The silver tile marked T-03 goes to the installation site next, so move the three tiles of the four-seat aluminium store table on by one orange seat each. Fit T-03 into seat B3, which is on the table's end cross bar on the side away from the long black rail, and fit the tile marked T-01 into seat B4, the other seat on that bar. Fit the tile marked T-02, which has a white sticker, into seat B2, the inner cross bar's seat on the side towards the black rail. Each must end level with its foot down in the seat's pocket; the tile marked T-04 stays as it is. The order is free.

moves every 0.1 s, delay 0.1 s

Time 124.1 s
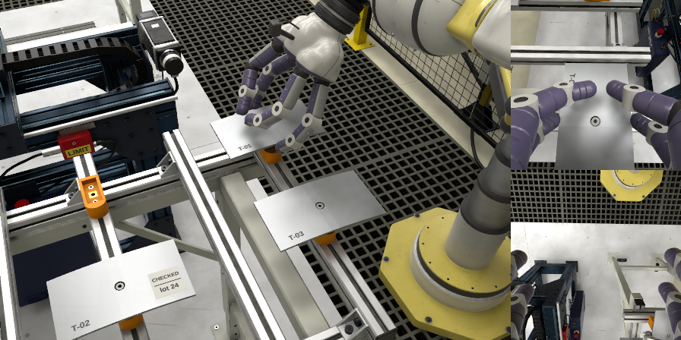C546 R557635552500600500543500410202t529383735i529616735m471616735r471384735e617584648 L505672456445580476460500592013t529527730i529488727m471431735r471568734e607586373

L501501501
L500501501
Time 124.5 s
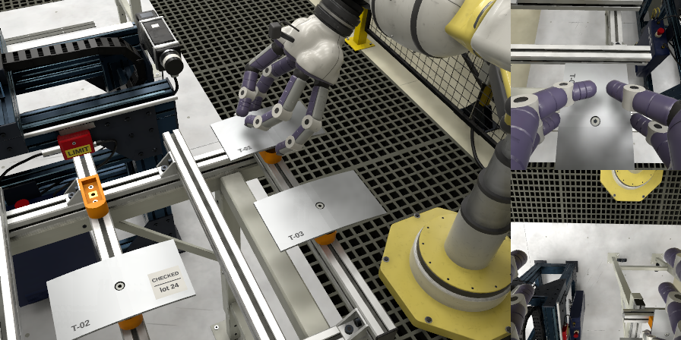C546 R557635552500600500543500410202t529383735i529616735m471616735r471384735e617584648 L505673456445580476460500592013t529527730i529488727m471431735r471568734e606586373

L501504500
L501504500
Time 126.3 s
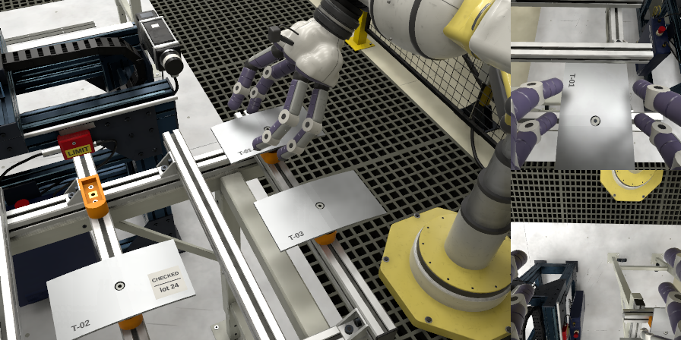C546 R557635552500600500543500410202t529383735i529616735m471616735r471384735e617584648 L505674456445580476460500592127t529577735i529424736m471416735r471584735e606586374

L500485500m500499500r500501500
L499475499t500502500
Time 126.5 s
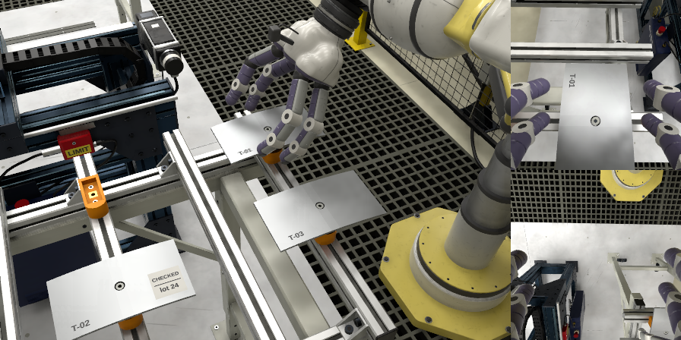C546 R557635552500600500543500410202t529383735i529616735m471616735r471384735e617584648 L505671456445580476460500592148t529587734i529413735m471411735r471589735e607585374

L496467495
L489468482e509501490
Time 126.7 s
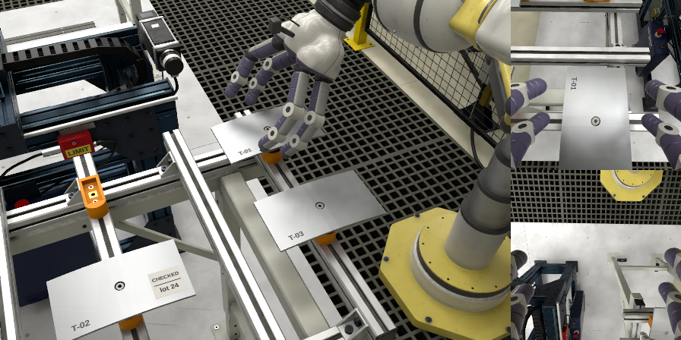C546 R557635552500600500543500410202t529383735i529616735m471616735r471384735e617584648 L505666455445580476460500592149t529587734i529413735m471412735r471588735e609583373

L480475468e507510482
L472488457e506515478
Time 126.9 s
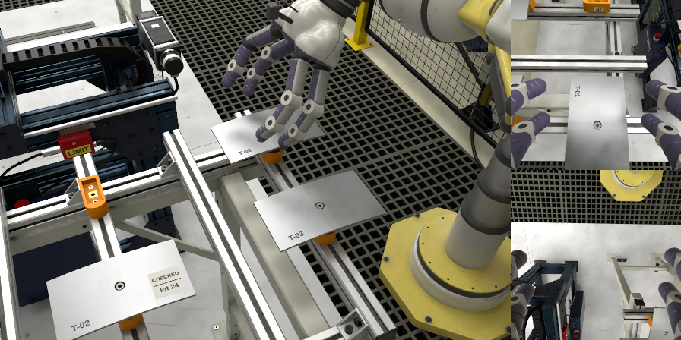C546 R557635552500600500543500410202t529383735i529616735m471616735r471384735e617584648 L502659451445580476460500592150t529588734i529413734m471412735r471588735e611585370

L470497454e504517478
L470500453e504518478
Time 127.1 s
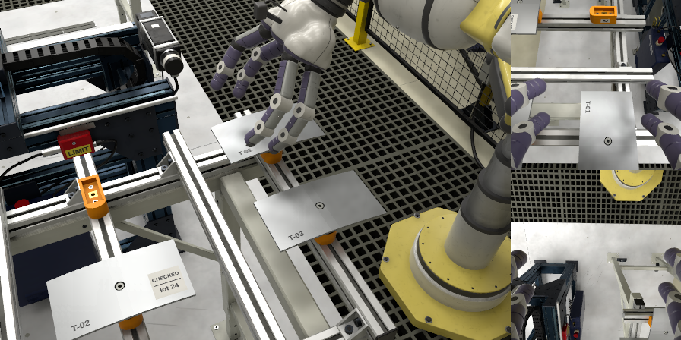C546 R557635552500600500543500410202t529383735i529616735m471616735r471384735e617584648 L496657441446581477460500592150t529588734i529413734m471412735r471588735e612589365

L470501452e504518480
L471502453e503517482
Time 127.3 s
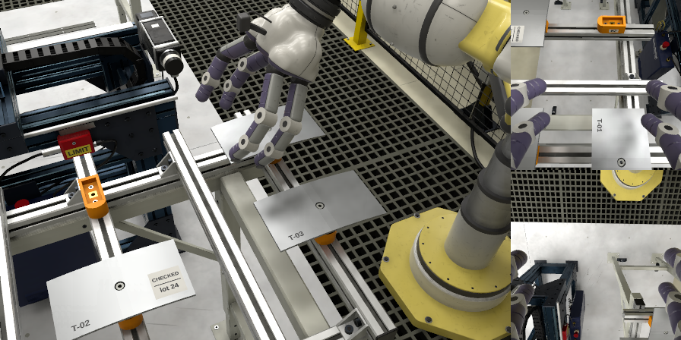C546 R557635552500600500543500410202t529383735i529616735m471616735r471384735e617584648 L487657428446581477460500592150t529588734i529413734m471412735r471588735e612593361

L471501453e503516484
L471500454499499503500e502515486
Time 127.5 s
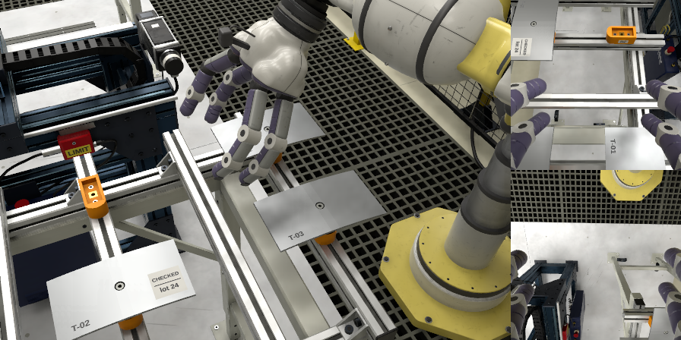C546 R557635552500600500543500410202t529383735i529616735m471616735r471384735e617584648 L483657420447581477460500592150t529588734i529412734m471412735r471588735e613597357

L470501453e501515488
L470501452e500514489
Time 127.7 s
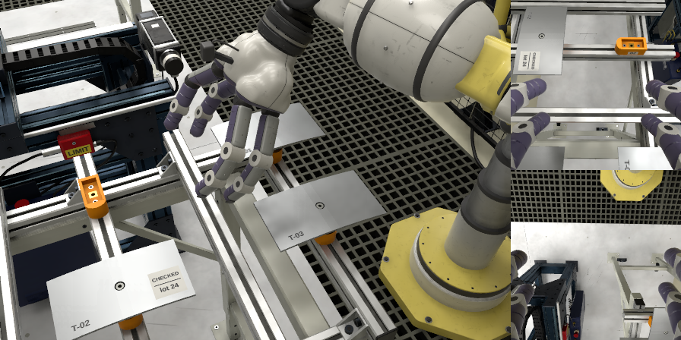C546 R557635552500600500543500410202t529383735i529616735m471616735r471384735e617584648 L476657410446581477460500592150t529588734i529412734m471412735r471588735e613600355

L470501452e499513491
L470501452e498512493
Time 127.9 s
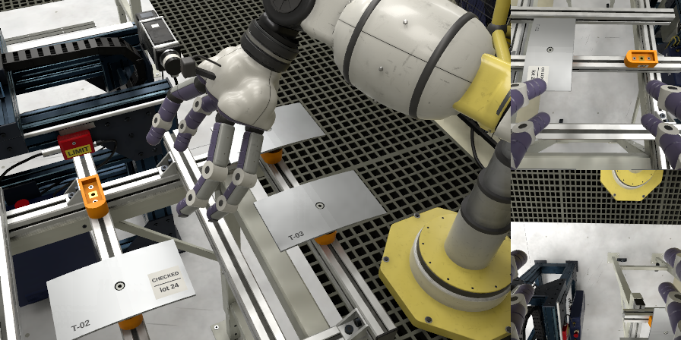C546 R557635552500600500543500410202t529383735i529616735m471616735r471384735e617584648 L468657397446581477460500592150t529588734i529412734m471412735r471588735e612602353

L470501452e497512494
L471501453498499503500e496511496
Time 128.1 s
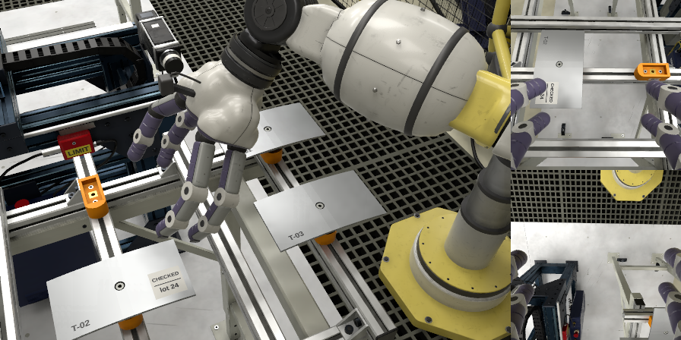C546 R557635552500600500543500410202t529383735i529616735m471616735r471384735e617584648 L463657390446581477460500592150t529588734i529412734m471412735r471588735e611605352

L472501455e495509498
L473502458e494509499
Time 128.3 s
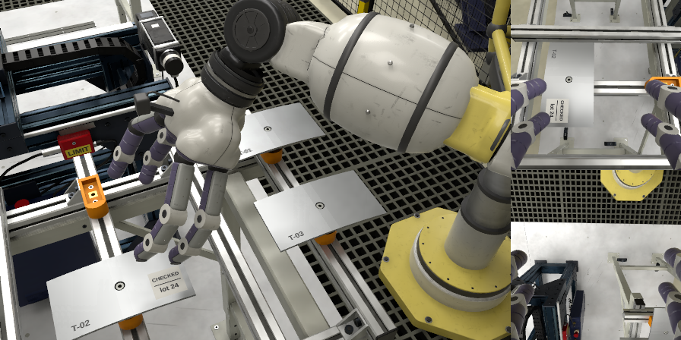C546 R557635552500600500543500410202t529383735i529616735m471616735r471384735e617584648 L455657377446581477460500592150t529588734i529412734m471412735r471588735e609607353

L476503463
L481504470
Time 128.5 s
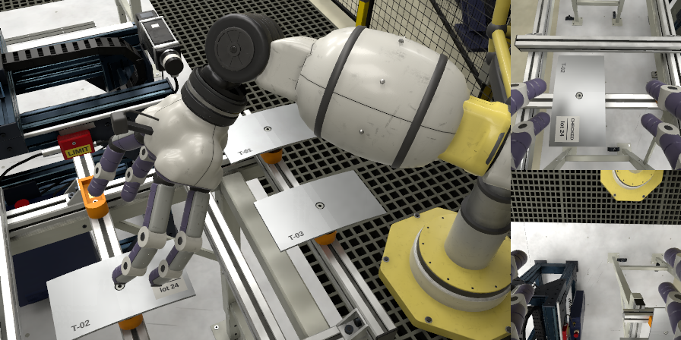C546 R557635552500600500543500410202t529383735i529616735m471616735r471384735e617584648 L451657371446581477460500592150t529588734i529412734m471412735r471588735e607608353

L485504476
L490503484
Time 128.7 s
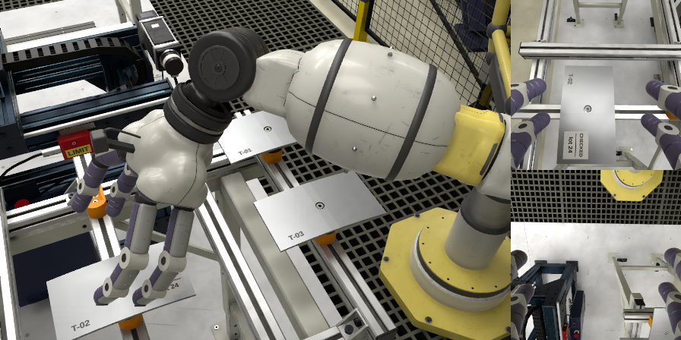C546 R557635552500600500543500410202t529383735i529616735m471616735r471384735e617584648 L447658364445580476460500592150t529588734i529412734m471412735r471588735e605609354

L494503490
L497501495
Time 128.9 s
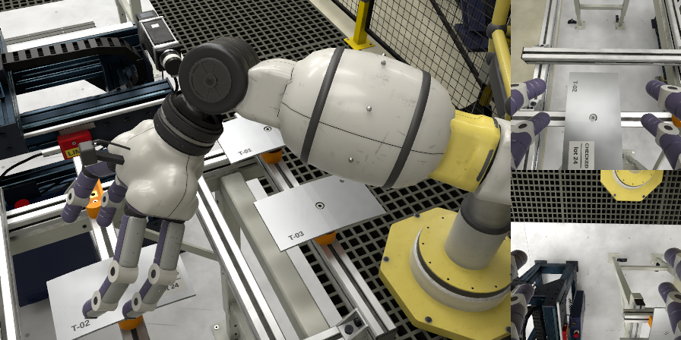C546 R557635552500600500543500410202t529383735i529616735m471616735r471384735e617584648 L445659361445580476460500592150t529588734i529412734m471412735r471588735e605610354

L498500498499500502500
hold
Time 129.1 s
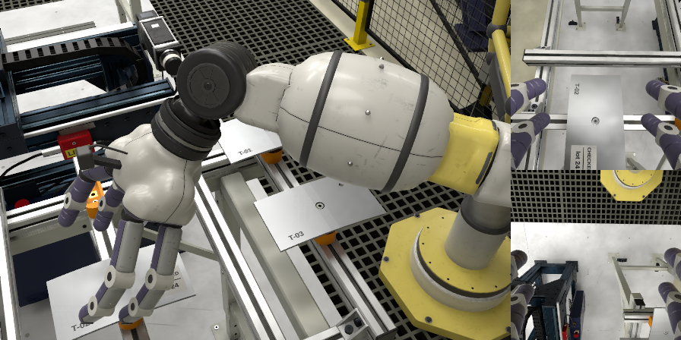C546 R557635552500600500543500410202t529383735i529616735m471616735r471384735e617584648 L445659360444579476460500592150t529588734i529412734m471412735r471588735e605610353

hold
L500506501
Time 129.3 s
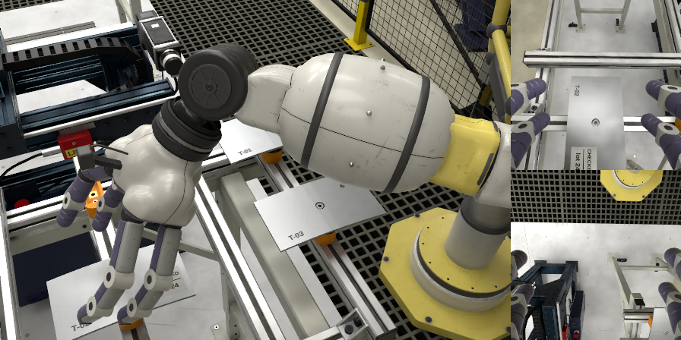C546 R557635552500600500543500410202t529383735i529616735m471616735r471384735e617584648 L445659360444579475460500592150t529588734i529412734m471412735r471588735e605610353

L501512501
L500520500e500509494
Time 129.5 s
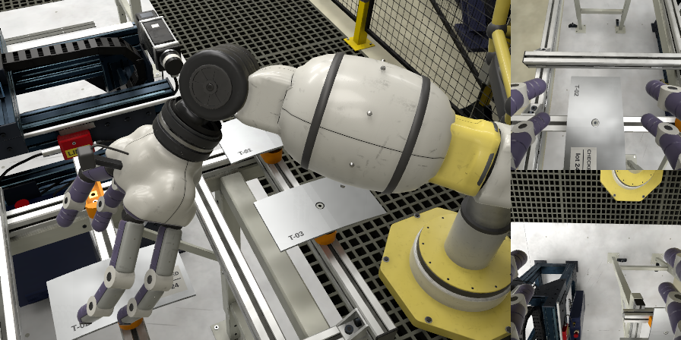C546 R557635552500600500543500410202t529383735i529616735m471616735r471384735e617584648 L445661361444579475460500592150t529588734i529412734m471412735r471588735e605611353

L500524499t500495500i500505500m500504500r500496500e500511493
L500525499e500510494
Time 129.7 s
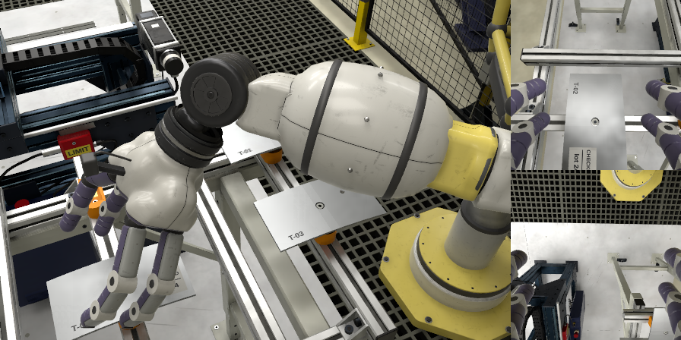C546 R557635552500600500543500410202t529383735i529616735m471616735r471384735e617584648 L445665361444579475460500591149t529588734i529412734m471412735r471588735e605613351

L500521500t500490500i500510500m500509500r500490500
L500515500t500491500i500512500m500511500r500489500
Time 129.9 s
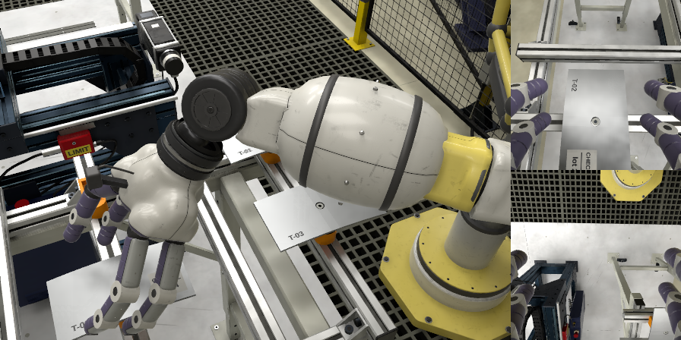C546 R557635552500600500543500410202t529383735i529616735m471616735r471384735e617584648 L445670360444579475459500591141t529583734i529416734m471415735r471585735e605615350

L500510500i500512500m500511500r500489500
L500504500t500495500i500512500m500512500r500488500
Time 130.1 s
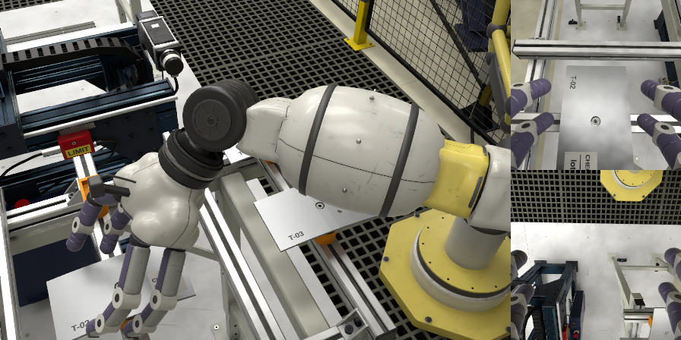C546 R557635552500600500543500410202t529383735i529616735m471616735r471384735e617584648 L445673361444579475460500591127t529577734i529424734m471422735r471577735e606615350

Lt500496500i500512500m500512500r500488500
Lt500494500i500512500m500512500r500488500
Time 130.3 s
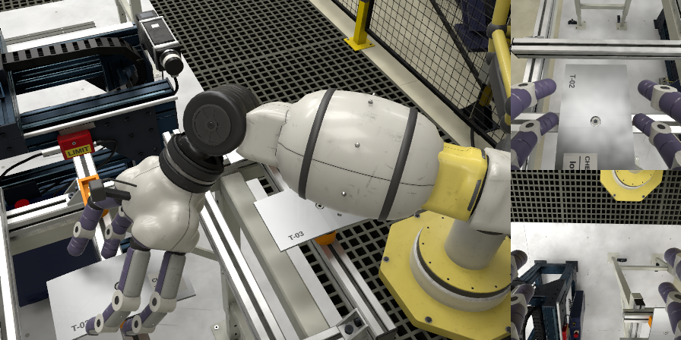C546 R557635552500600500543500410202t529383735i529616735m471616735r471384735e617584648 L445674361444579475460500592115t529573734i529433734m471430735r471570735e606615350

Lt500493500i500512500m500499500r500501500
Lt500489500i500512500
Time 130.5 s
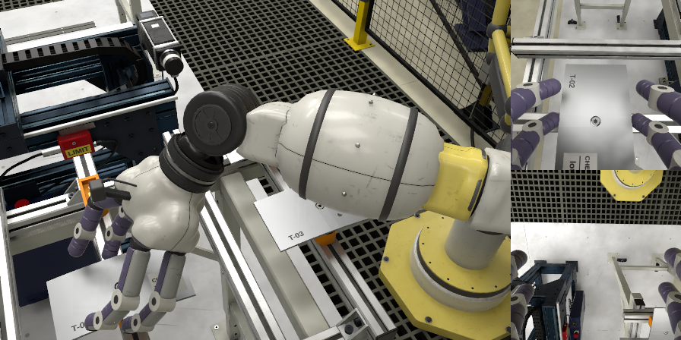C546 R557635552500600500543500410202t529383735i529616735m471616735r471384735e617584648 L445674361444579475460500592104t529569734i529440734m471430735r471570735e606615350

Lt500488500i500512500
Lt500488500i500512500
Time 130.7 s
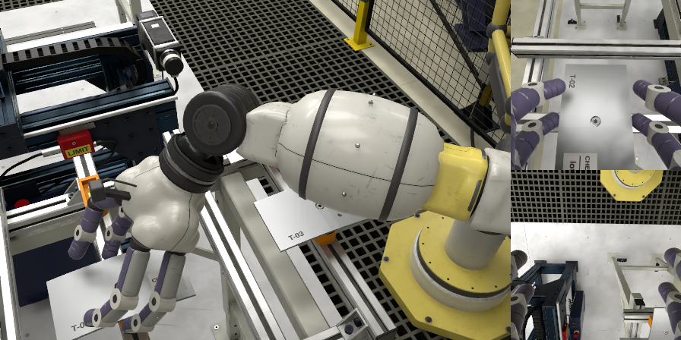C546 R557635552500600500543500410202t529383735i529616735m471616735r471384735e617584648 L445674361444579475460500592093t529564734i529445734m471429735r471571735e606615350

Lt500488500i500512500
Lt500488500i500512500
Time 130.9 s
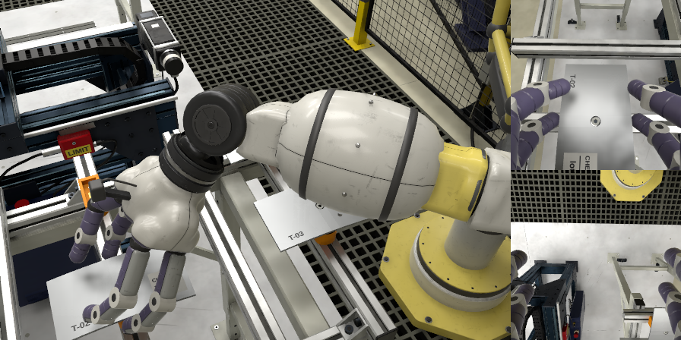C546 R557635552500600500543500410202t529383735i529616735m471616735r471384735e617584648 L445674361444579475460500592078t529556734i529452734m471429735r471571735e606615350

Lt500488500i500510500
Lt500488500i500505500
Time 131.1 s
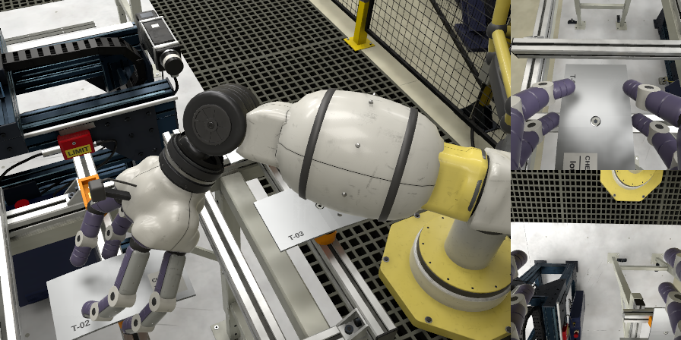C546 R557635552500600500543500410202t529383735i529616735m471616735r471384735e617584648 L445674361444579475460500592063t529549735i529460734m471429735r471571735e606615350

Lt500498500i500501500m500501500r500499500
Lt500499499i500506498m500508499r500492499
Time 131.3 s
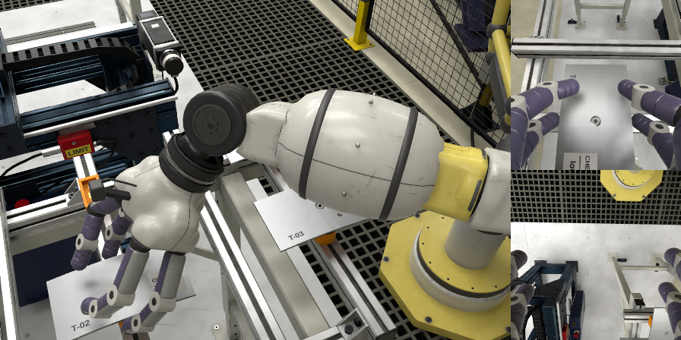C546 R557635552500600500543500410202t529383735i529616735m471616735r471384735e617584648 L445674361444579475460500592052t529541735i529463734m471429735r471571735e606615350

Lt500494497i500515495m500519498r500481498
Lt500485495i500525492m500529497r500470497
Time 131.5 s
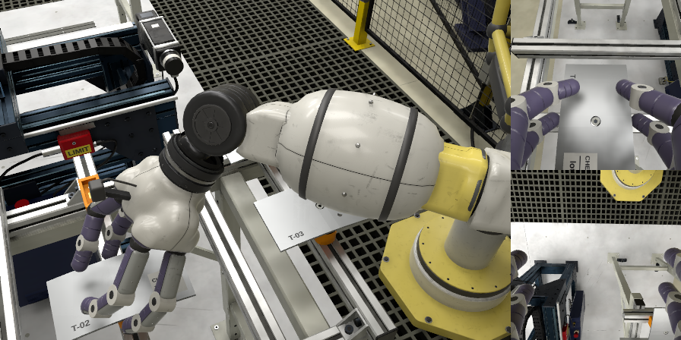C546 R557635552500600500543500410202t529383735i529616735m471616735r471384735e617584648 L445674361444579475460500592051t529542734i529466733m471430734r471570734e606615350

Lt500485496i500521493m500530497r500469497
Lt500491498
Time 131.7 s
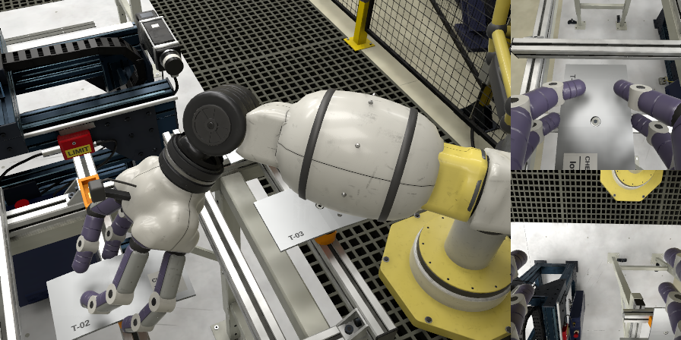C546 R557635552500600500543500410202t529383735i529616735m471616735r471384735e617584648 L445674361444579475460500592025t529532731i529481729m471431734r471569734e606615350

Li500504499
Lt500500499
